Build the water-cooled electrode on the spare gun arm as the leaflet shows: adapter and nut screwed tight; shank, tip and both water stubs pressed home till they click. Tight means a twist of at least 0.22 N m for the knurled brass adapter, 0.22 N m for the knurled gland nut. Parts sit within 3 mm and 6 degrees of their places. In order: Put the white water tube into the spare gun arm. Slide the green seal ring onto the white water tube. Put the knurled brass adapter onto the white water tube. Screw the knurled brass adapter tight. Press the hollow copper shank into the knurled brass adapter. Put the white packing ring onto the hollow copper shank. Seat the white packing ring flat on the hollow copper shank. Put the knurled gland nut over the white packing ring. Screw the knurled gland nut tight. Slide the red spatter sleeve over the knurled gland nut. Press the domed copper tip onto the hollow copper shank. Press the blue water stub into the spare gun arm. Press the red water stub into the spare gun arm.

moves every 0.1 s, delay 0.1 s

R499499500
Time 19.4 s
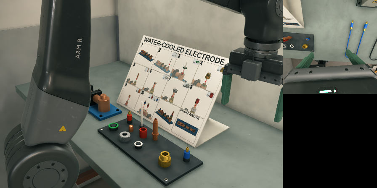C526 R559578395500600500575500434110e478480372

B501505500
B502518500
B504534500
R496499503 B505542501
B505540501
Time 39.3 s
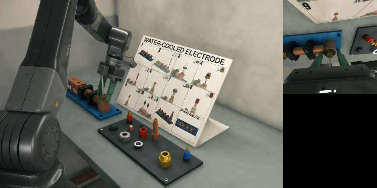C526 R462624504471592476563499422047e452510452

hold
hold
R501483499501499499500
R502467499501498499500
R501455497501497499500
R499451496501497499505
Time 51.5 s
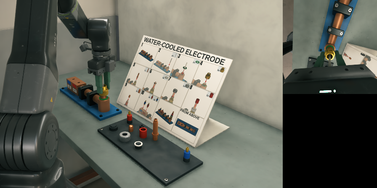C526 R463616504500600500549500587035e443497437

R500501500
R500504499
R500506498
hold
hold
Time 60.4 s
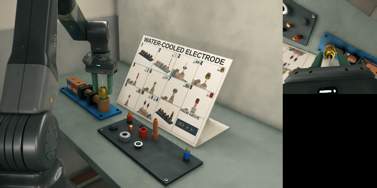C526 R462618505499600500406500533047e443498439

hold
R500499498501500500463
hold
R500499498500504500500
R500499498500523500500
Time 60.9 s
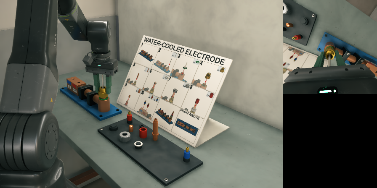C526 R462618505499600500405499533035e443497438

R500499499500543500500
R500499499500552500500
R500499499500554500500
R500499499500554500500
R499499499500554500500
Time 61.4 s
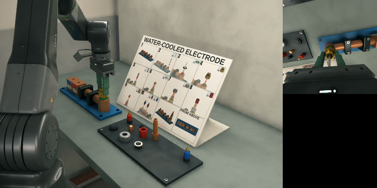C526 R462618505499600500453499589035e443498439

R499500500500554500500
R499500500500554500500
R499500500500554500500
R499500500500554500500
R499500500500554500500
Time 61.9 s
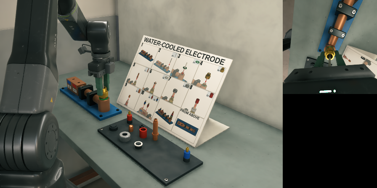C526 R462618505500600501552499585035e443498439

R499500500500554501500
R500499500500553501500
R500499500500553500500
R500499500500554500500
R500499500501554500500
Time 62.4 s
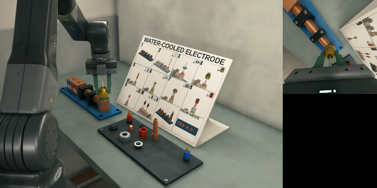C526 R462618505501600500600499500035e443498439

R500499500501554500500
R501499500501554500500
R501499500501554500500
R501499500500554500500
R501499500500554500500
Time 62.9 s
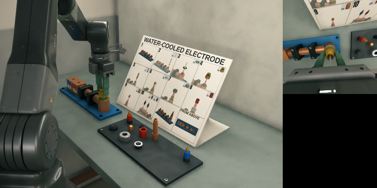C526 R462618505500600499551499414035e443498439

R501499500500554500500
R501499500500554499500
R501499500500554499500
R501499500500554500500
R501499499500554500500
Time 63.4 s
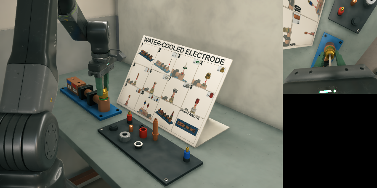C526 R462618505500600499453499412035e443498439

R500499499500554500500
R500499499500550500500
R499499499500531500500
hold
hold
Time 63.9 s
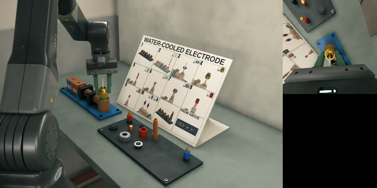C526 R462618505499600500402499480035e443498439

hold
R499499499500500500514
R499499499500500500512
hold
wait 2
R500499498
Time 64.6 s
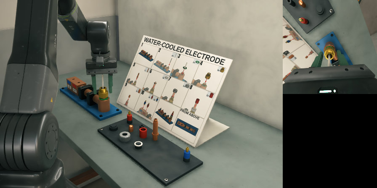C526 R462618505499600500402499482047e443498439

R501499498500487500500
R501499498500466500500
R501499498500451500500
R500499499500446500500
R500499499500446500500
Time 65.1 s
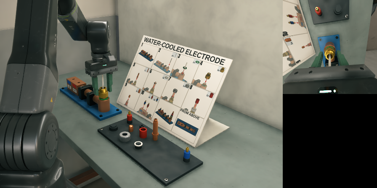C526 R462618505500600499426499433047e443498439

R500499498500447500500
R500499498500447500500
R500499499501446501500
R500499499500446501500
R500499498500446500500
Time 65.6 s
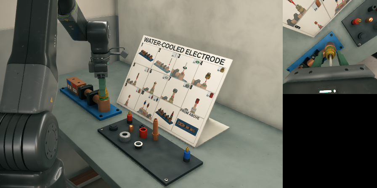C526 R462618505500600500519500402047e443498439

R500499498500446500500
R501498498500446500500
R501498498500446500500
R500499498501447500500
R500499499501447500500
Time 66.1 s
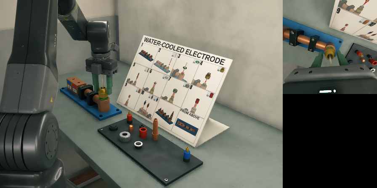C526 R462618505500600500594500466047e443498439

R501499499500446500500
R501499499500446500500
R500499499500446500500
R500499499500446500500
R500500498500446500500
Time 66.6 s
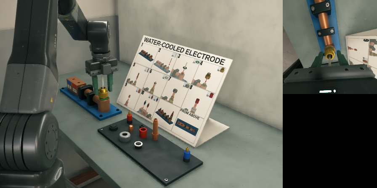C526 R462618505500600500578500563047e443498439

R501500498500447500500
R501500499501447500500
R500499499501446500500
R500498499500446500500
R500498499500446500500
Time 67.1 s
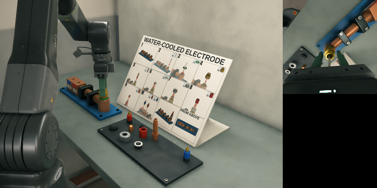C526 R462618505500600500487500599047e443498439

R500500499500446500500
R500500498500446500500
R500499498501446500500
R500499499501459500500
R500499499500481500500
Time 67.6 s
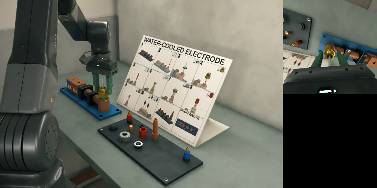C526 R462618505500600500409500542047e443498439

hold
hold
R500499498500500500460
R500499498500500500460
R500499499500500500460
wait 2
R500499498501500500466
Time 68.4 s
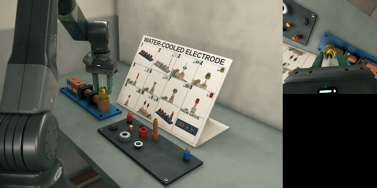C526 R462618505500600499406500533034e443498439

hold
hold
R500499498500512500500
R500499498500534500500
R500499498500549500500
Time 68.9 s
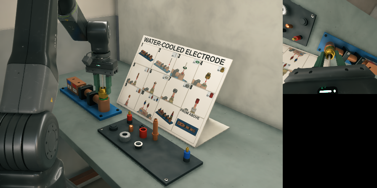C526 R462618505500600500408500540035e443498439

R499499498500554500500
R499499499500554500500
R499499499500554500500
R499499499500554500500
R499499499500553500500
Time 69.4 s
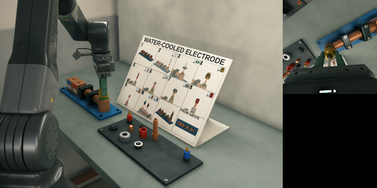C526 R463618505500600500483500599035e443498439

R499499500500553500500
R499499500500554500500
R499499500500554500500
R499499500501554500500
R499499500501554500500
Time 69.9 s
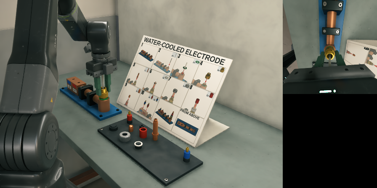C526 R462618505501600500575500566035e443498439

R499499501501554500500
R500499501501554500500
R500499500501554500500
R501499501501553500500
R501499501501553500500
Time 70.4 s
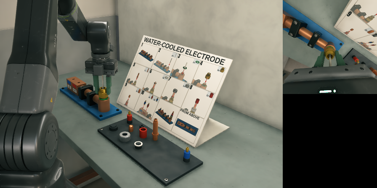C526 R462618504500600499595500469035e443498439

R501499501500554500500
R501499501500554500500
R501499501501554499500
R501499500500554499500
R502499500500554499500
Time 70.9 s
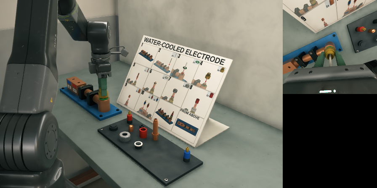C526 R462618505500600499523499403035e443498439

R502499499500554499500
R501499499500554499500
R501499499500554500500
R501499498500553500500
R501498498500553500500
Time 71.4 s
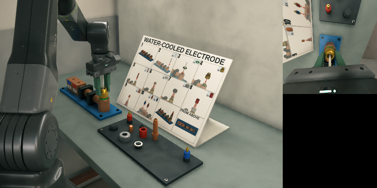C526 R462619505499600500428499430035e443498439

R500498498500542500500
R500498498500520500500
hold
hold
R500498498499500500514
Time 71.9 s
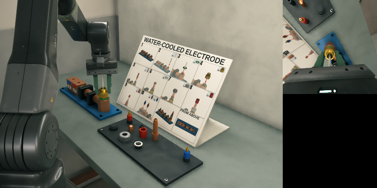C526 R462619505499600500402499481035e443498439

R500498498499500500512
hold
hold
R500499498500496500500
R500500499500477500500
